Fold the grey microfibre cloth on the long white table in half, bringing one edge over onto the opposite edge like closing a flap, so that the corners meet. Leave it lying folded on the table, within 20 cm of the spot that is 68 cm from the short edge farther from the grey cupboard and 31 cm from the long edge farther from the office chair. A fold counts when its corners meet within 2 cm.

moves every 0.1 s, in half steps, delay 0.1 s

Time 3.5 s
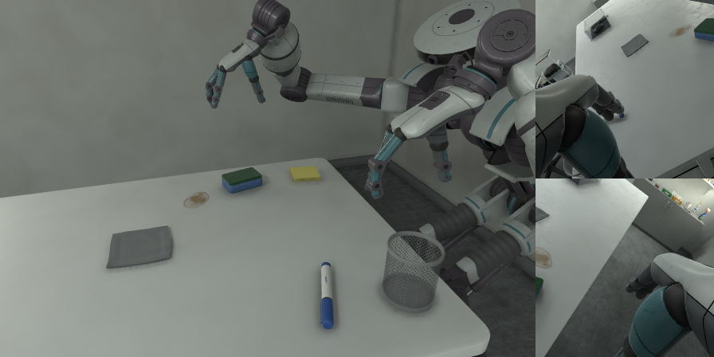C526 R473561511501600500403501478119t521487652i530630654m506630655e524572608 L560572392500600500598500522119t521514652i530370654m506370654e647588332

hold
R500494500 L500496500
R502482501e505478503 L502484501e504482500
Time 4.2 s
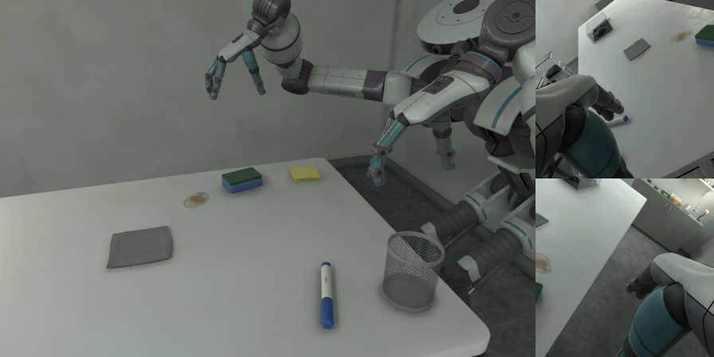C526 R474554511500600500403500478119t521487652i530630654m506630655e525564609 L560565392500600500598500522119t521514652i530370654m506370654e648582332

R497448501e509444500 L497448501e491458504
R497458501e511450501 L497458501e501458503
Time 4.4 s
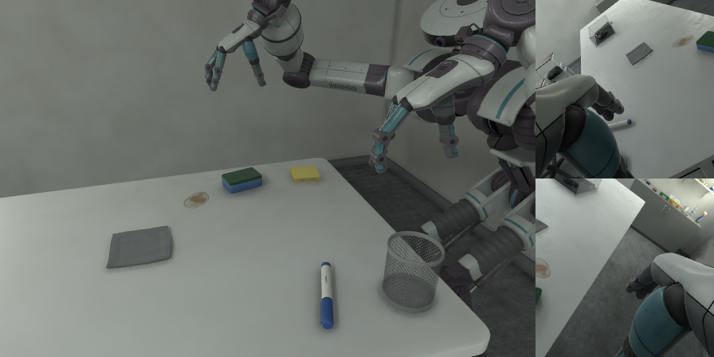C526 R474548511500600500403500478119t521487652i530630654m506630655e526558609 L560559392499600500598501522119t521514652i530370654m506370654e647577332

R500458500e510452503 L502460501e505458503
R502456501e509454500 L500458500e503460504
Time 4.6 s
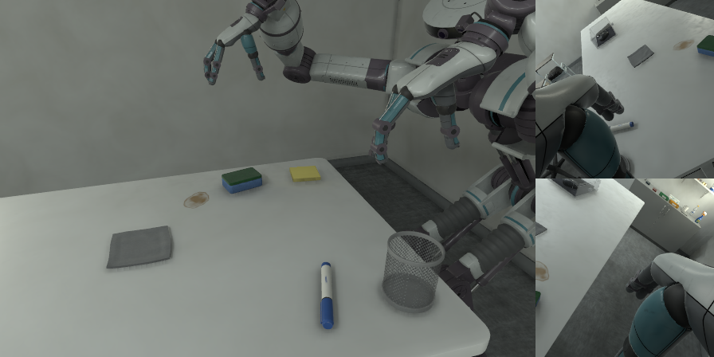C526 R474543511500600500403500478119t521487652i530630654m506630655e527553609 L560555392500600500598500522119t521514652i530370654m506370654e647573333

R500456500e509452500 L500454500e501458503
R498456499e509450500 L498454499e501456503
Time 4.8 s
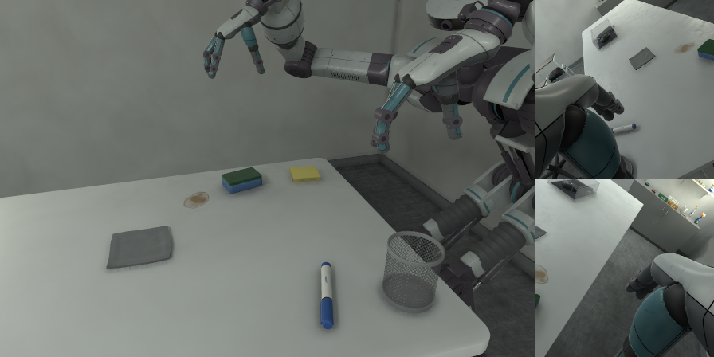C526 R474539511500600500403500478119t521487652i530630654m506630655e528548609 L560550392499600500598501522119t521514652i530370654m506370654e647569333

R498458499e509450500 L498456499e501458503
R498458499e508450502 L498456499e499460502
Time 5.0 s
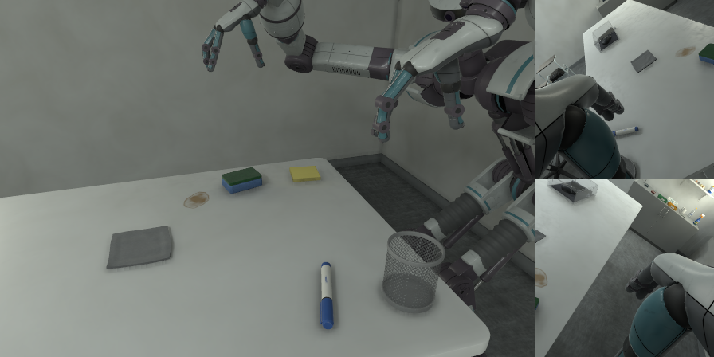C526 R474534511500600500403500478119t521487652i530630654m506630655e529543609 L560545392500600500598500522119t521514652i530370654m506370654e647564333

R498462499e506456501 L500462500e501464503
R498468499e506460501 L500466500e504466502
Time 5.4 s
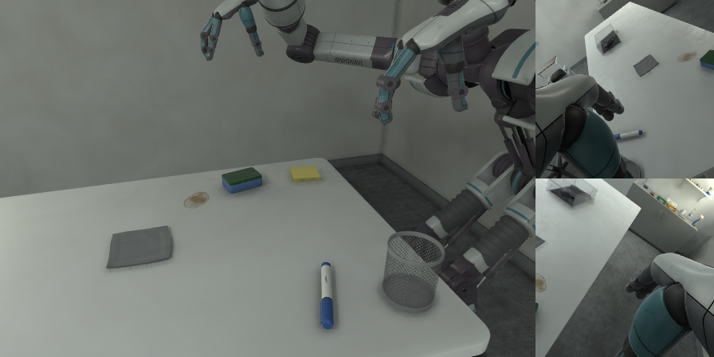C526 R473527510500600500403500478119t521487652i530630654m506630655e530534609 L560538392500600500598500522119t521514652i530370654m506370654e647557334

R499498502500500500500
hold
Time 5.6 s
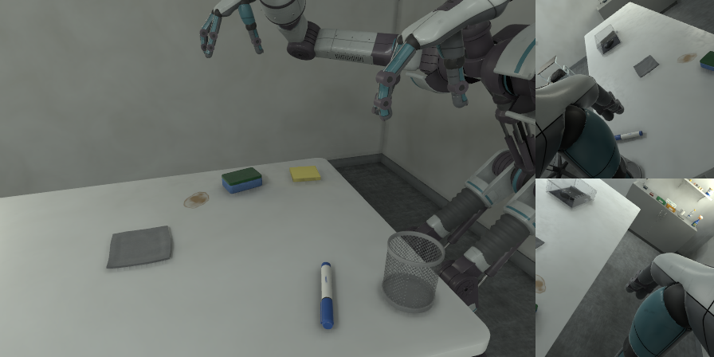C526 R473526511500600500403500478119t521487652i530630654m506630655e531531610 L560537392500600500598500522119t521514652i530370654m506370654e648554334

L498498499
hold
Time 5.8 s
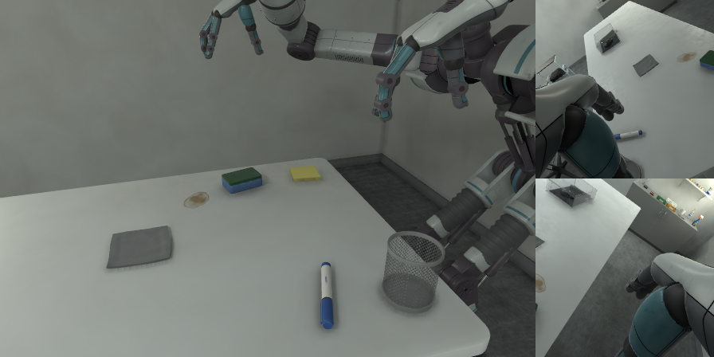C526 R473527511500600500403500478119t521487652i530630654m506630655e531532610 L560537392501600500598499522119t521514652i530370654m506370654e648555334

hold
hold
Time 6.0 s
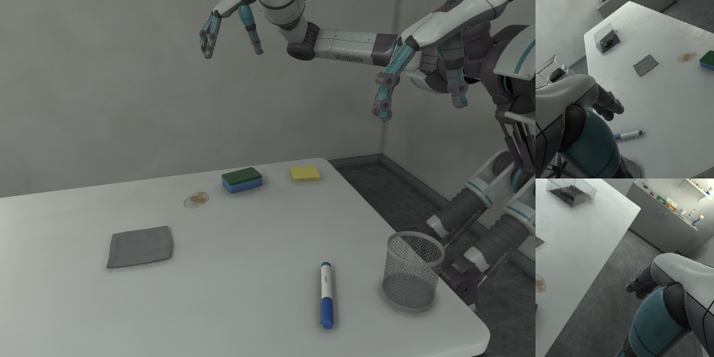C526 R473526511500600500403500478119t521487652i530630654m506630655e531532610 L560537392500600500598499522119t521514652i530370654m506370654e648555334

L496500503
L491502504502500501500
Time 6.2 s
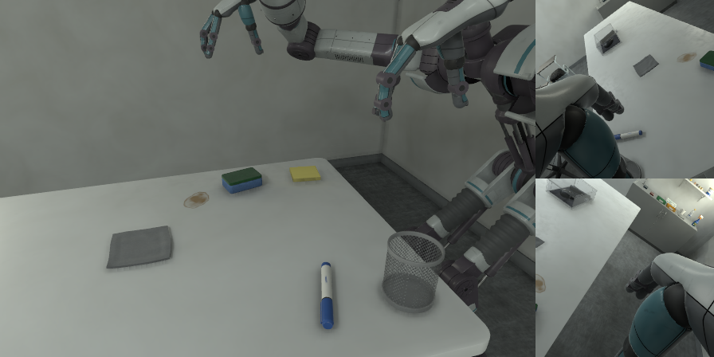C526 R473526511500600500403500478119t521487652i530630654m506630655e531532610 L560537392500600500598500522119t521514652i530370654m506370654e648555334

L483502507503502499500e494498499
L477504508504504500500e489492503
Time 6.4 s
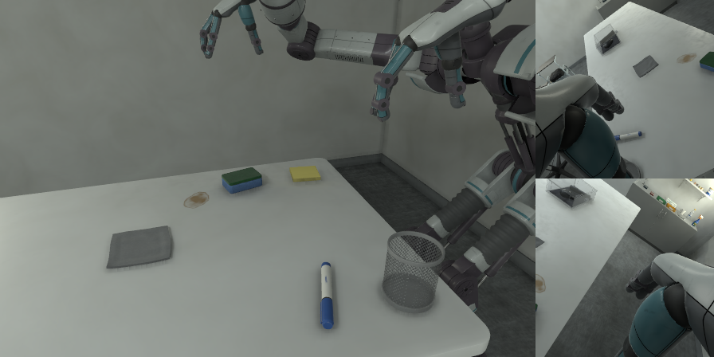C526 R473526511500600500403500478119t521487652i530630654m506630655e531532610 L559538393500600501598500522119t521514652i530370654m506370654e647555334

L468504512505504498500e484494500
L462508516507504499500e478500502
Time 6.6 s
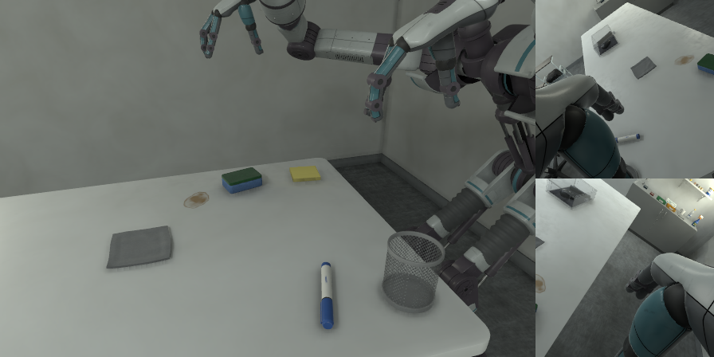C526 R473526511500600500403500478119t521487652i530630654m506630655e531531610 L556538394501600502598499520119t521514652i530370654m506370654e646554334

L454510518507504499500e473496503
L447512521509506500500e469492506
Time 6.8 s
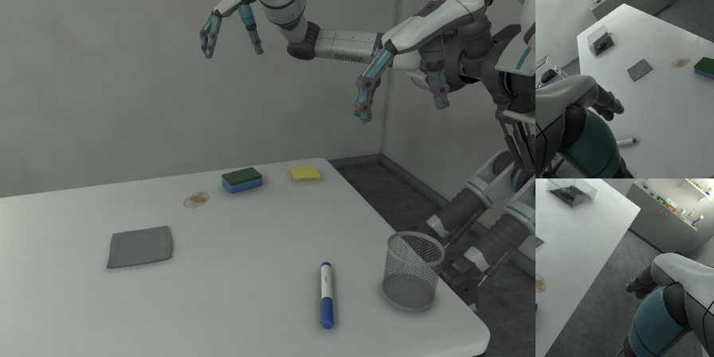C526 R473526511500600500403500478119t521487652i530630654m506630655e531531610 L552539395501600505598498519119t521514652i530370654m506370654e643554335

L443512526510506499500e465490506
L438514530510506499500e466490504
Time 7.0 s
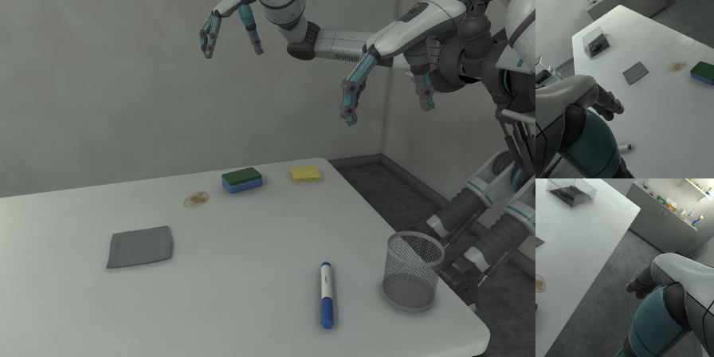C526 R473526511500600500403500478119t521487652i530630654m506630655e531531610 L546540398502600508599497517119t521514652i530370654m506370654e640553335

L433516532510506499500e462484507
L427520533510506499500e462482507
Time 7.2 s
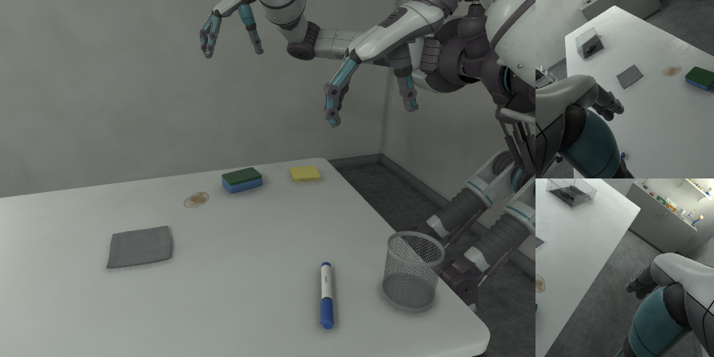C526 R473526511500600500403500478119t521487652i530630654m506630655e531531610 L540542401504599511599495515119t521514652i530370654m506370654e636552336

L424522534509504500500e461478508
L422524535509504500500e458476511
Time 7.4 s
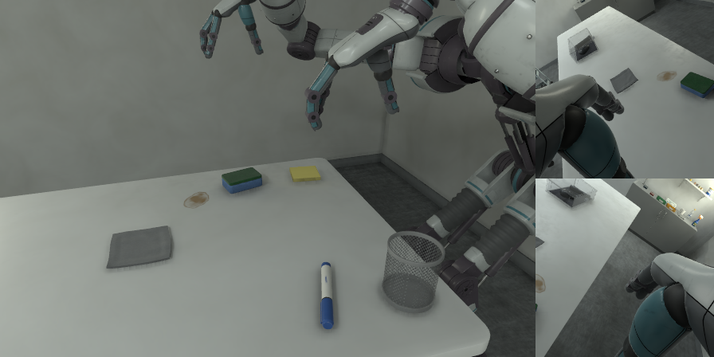C526 R473526511500600500403500478119t521487652i530630654m506630655e531531610 L533544405505599514599493512119t521514652i530370654m506370654e631550337

L422524535507504499500e458472511
L420528534505504498500e457466513
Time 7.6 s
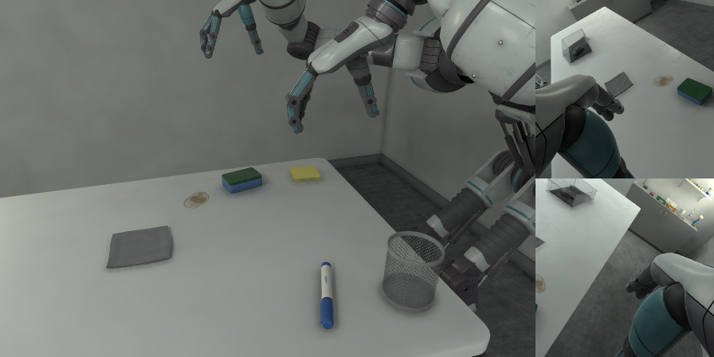C526 R473526511500600500403500478119t521487652i530630654m506630655e531531610 L525546408506598517599492511119t521514652i530370654m506370654e627548338

L420530534504502500500e458462514
L420532529e460460515
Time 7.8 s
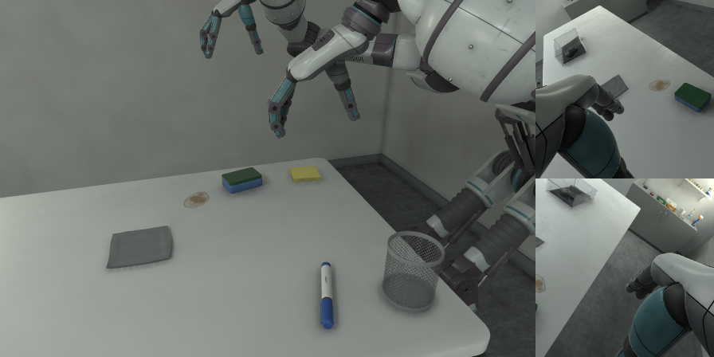C526 R473526511500600500403500478119t521487652i530630654m506630655e531531610 L517549412508598518599490509119t521514652i530370654m506370654e622544339

L421532523502498501500e462456516
L423532515500498500500e464454517
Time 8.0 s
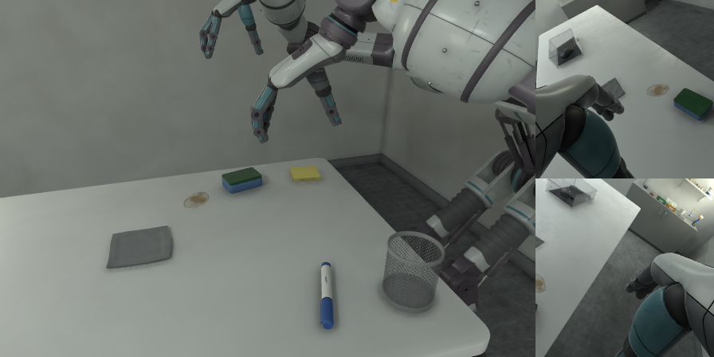C526 R473526511500600500403500478119t521487652i530630654m506630655e531531610 L509552414508598519599490509119t521514652i530370654m506370654e617540341

L426530510497496501500e468446517
L430532503496496503500e470448518
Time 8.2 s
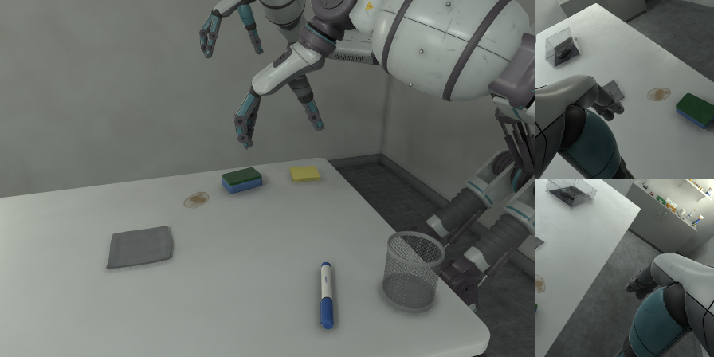C526 R473526511500600500403500478119t521487652i530630654m506630655e531531610 L501555416509598519599489509119t521514652i530370654m506370654e613535343

Re501498503 L432528495495494504500e474446518
L437528486494494503500e479446518
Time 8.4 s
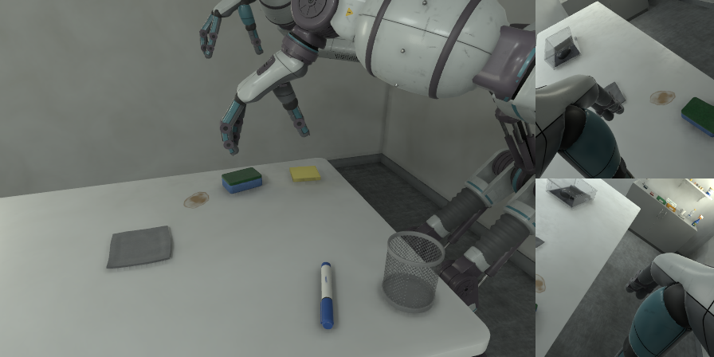C526 R473526511500600500403500478119t521487652i530630654m506630655e531531610 L494558416509598518599489511119t521514652i530370654m506370654e609530345

L441524479491492504500e481446519
L443516471490492506500e482444520
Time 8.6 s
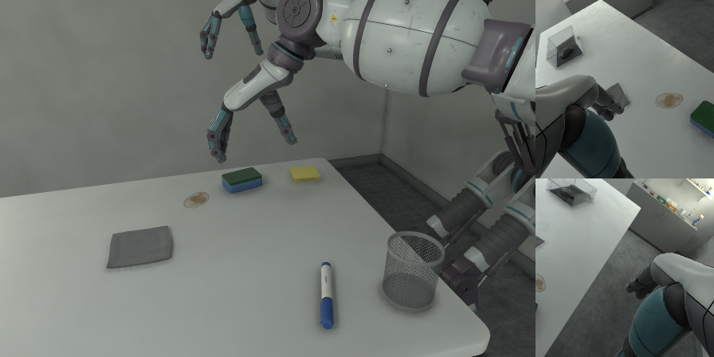C526 R473527511500600500403500478119t521487652i530630654m506630655e531531610 L488562414508598515599490513119t521514652i530370654m506370654e606525347

L450516466490492506500e488448518
L456512460490492506500e490450518
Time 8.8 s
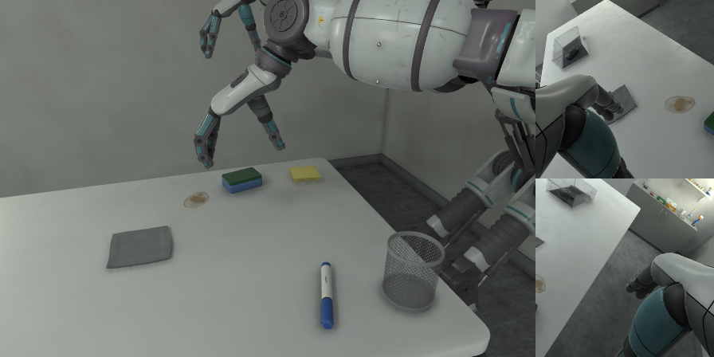C526 R473526511500600500403500478119t521487652i530630654m506630655e531531610 L482563411506599512598492516119t521514652i530370654m506370654e604519349

L459506457490492506500e493454517
L462502457492494507500e496454516
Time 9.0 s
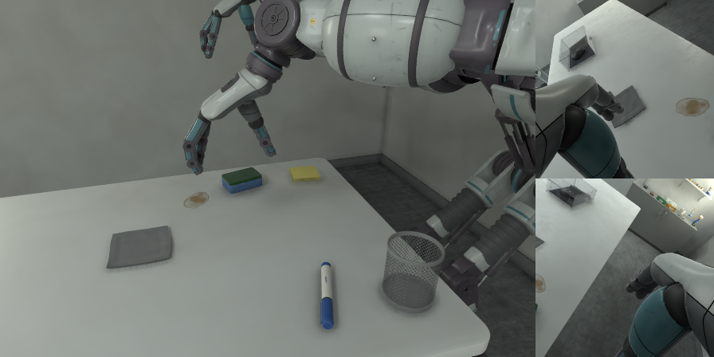C526 R473526511500600500403500478119t521487652i530630654m506630655e531531610 L478564407505599509598494519119t521514652i530370654m506370654e603514351

L468500458492494507500e497462514
L475496459493494505500e498466512
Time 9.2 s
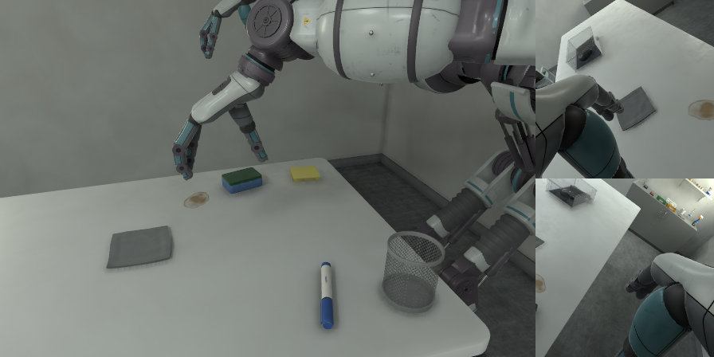C526 R473526511500600500403500478119t521487652i530630654m506630655e531531610 L474565403503600507598496521119t521514652i530370654m506370654e602510353

L482496463491494504500e499472511
L483496468493496505500e500476509
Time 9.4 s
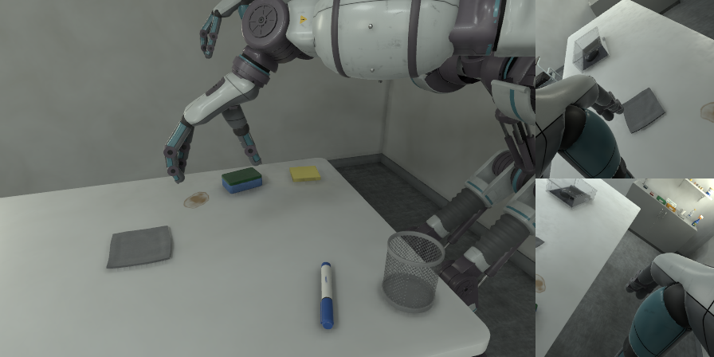C526 R473526511500600500403500478119t521487652i530630654m506630655e531531610 L472564398501600504597498524119t521514652i530370654m506370654e602506354

L487496474494496503500e500478509
L490496481e499486506
